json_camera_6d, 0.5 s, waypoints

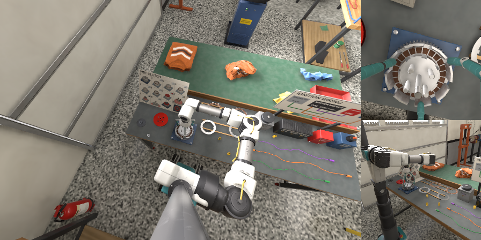R 36 69 1095, 1 37 93, 85 48 -20, 119, tips 0 -64 200, 59 34 200, -58 33 199. Base. Camera 1116, 0 -37 -93
{"arm": {"position": [0.036, 0.069, 1.095], "rotation": [0.519, -0.795, 0.313, 0.854, 0.480, -0.198], "gripper": 0.119, "thumb": [0.000, -0.064, 0.200], "index": [0.059, 0.034, 0.200], "middle": [-0.058, 0.033, 0.199]}, "base": [0.000, 0.000, 0.000]}

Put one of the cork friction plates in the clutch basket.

{"arm": {"position": [0.044, 0.064, 1.089], "rotation": [0.524, -0.792, 0.314, 0.852, 0.484, -0.200], "gripper": 0.130, "thumb": [0.000, -0.077, 0.199], "index": [0.059, 0.033, 0.199], "middle": [-0.061, 0.036, 0.200]}, "base": [0.000, 0.000, 0.000]}
